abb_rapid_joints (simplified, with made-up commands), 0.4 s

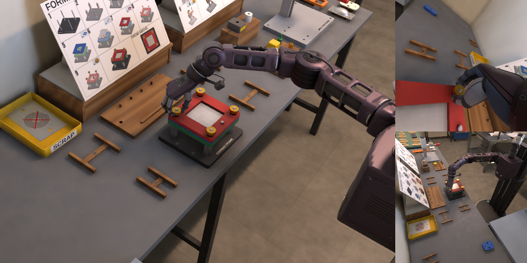R joints 91 19 -94 51 110 -54 -30, 655 -34 113, 0 0 -100, 57 82 0, 20, tips 14 23 104, 20 55 105, 5 56 105, -8 34 54, -18 33 49. Torso joints 569. Base. Camera 83 892 1080, 34 -64 -69, -82 -56 11
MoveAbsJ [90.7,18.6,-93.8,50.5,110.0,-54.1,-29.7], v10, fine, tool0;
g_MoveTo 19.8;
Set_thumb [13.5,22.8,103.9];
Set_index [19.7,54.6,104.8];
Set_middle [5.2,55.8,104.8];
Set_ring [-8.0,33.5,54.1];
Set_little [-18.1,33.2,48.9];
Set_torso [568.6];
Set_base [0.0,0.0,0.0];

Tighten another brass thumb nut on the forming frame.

MoveAbsJ [96.4,20.6,-105.1,61.2,101.0,-44.8,-0.1], v150, fine, tool0;
g_MoveTo 4.1;
Set_thumb [15.8,53.2,90.9];
Set_index [17.7,41.6,100.7];
Set_middle [4.4,40.8,98.7];
Set_ring [-8.0,33.5,50.6];
Set_little [-17.3,33.8,46.0];
